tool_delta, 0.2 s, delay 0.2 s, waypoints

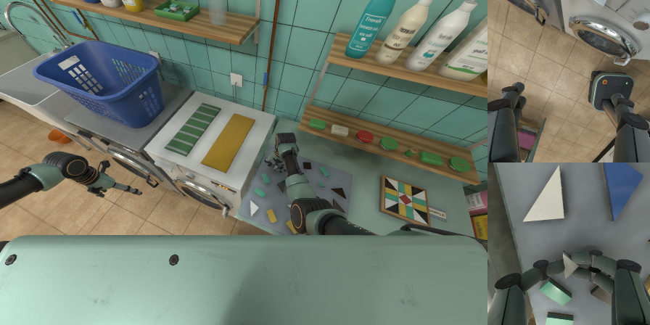R 171 771 410, 0 100 0, 92 0 -39, 8, tips 0 -13 128, 12 12 130, -12 12 130. L -509 645 226, 0 100 0, 100 0 0, 126, tips 0 75 145, 12 -74 147, -12 -74 147. Base. Camera 801, 0 87 50, 100 0 0

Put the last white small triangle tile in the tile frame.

R461637500500501512496t500502499i500499499m500498499 L499501499500500500500 B500500500
